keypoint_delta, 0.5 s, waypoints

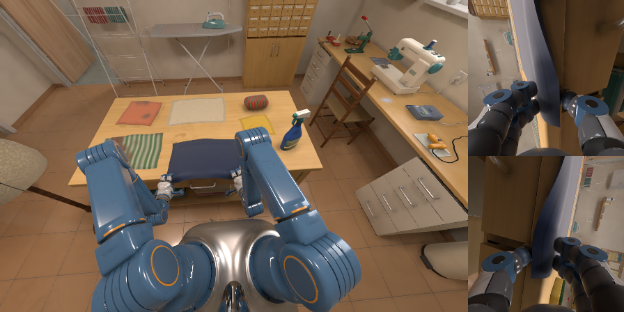R 9 754 375, -34 36 87, -14 -93 34, 22, tips 0 -26 118, 15 18 117, -15 19 117. L -336 754 348, -7 37 93, 3 93 -37, 21, tips 0 25 118, 15 -19 117, -15 -19 117. Camera 1613, 0 83 55, 100 0 0

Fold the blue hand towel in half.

R501489489497479509503519494t500515492i500492496m500492496 L501488490499479508501519492t500482491i500507496m500508497
